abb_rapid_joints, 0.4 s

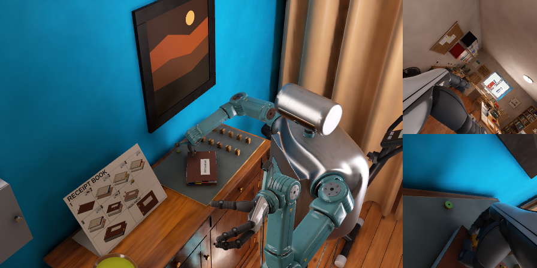R joints 36 72 -56 96 42 -93 127, 357 -554 42, 1 1 -100, -19 -98 -1, 3, tips 18 33 106, 18 60 108, 7 43 71. L joints 65 32 1 128 -1 -105 102, 465 407 611, 99 -11 0, -11 -99 0, 96, tips 15 12 123, 21 -106 124, 4 -106 125. Torso joints 514. Base. Camera 621 1024 1339, -16 -79 -59, -97 22 -3
T_ROB_R: MoveAbsJ [36.2,72.4,-56.4,96.1,42.4,-93.3,127.0], vmax, fine, tool0;
T_ROB_R: g_MoveTo 3.3;
T_ROB_R: Set_thumb [17.8,33.1,106.1];
T_ROB_R: Set_index [18.2,59.7,108.0];
T_ROB_R: Set_middle [6.5,43.1,71.0];
T_ROB_L: MoveAbsJ [64.7,31.6,1.3,128.0,-1.1,-105.4,102.1], vmax, fine, tool0;
T_ROB_L: g_MoveTo 96.0;
T_ROB_L: Set_thumb [15.1,12.0,123.1];
T_ROB_L: Set_index [21.2,-105.6,124.2];
T_ROB_L: Set_middle [4.1,-106.2,125.3];
Set_torso [514.3];
Set_base [0.0,0.0,0.0];

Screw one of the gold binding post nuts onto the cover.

T_ROB_R: MoveAbsJ [37.2,69.9,-55.5,93.3,43.4,-97.8,130.5], vmax, fine, tool0;
T_ROB_R: g_MoveTo 4.3;
T_ROB_R: Set_thumb [17.9,33.1,106.7];
T_ROB_R: Set_index [18.2,60.6,107.7];
T_ROB_R: Set_middle [6.5,43.6,74.8];
T_ROB_L: MoveAbsJ [64.6,31.7,1.4,128.0,-1.0,-105.3,102.1], vmax, fine, tool0;
Set_base [0.1,0.1,0.0];
